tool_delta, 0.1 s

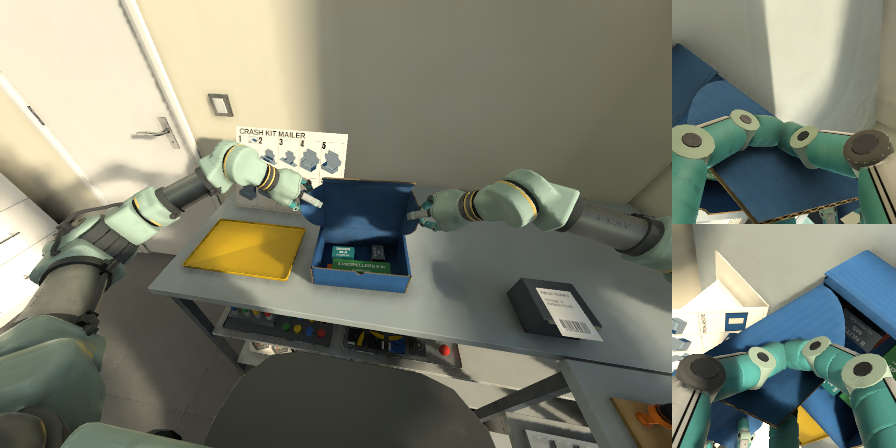R 211 380 450, -36 69 63, -36 52 -77, 0, tips 0 -5 145, 6 3 146, -10 6 146. L -58 383 517, 62 69 37, 6 -52 85, 0, tips 0 2 143, 8 -4 142, -8 -8 142. Base. Head 9 42. Camera 1411, 0 67 74, 100 0 0

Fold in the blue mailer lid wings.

R488508508501502533528t500523484i472484475m529483476 L486493508500502467513t500484489i478512483m520515484 B500500500
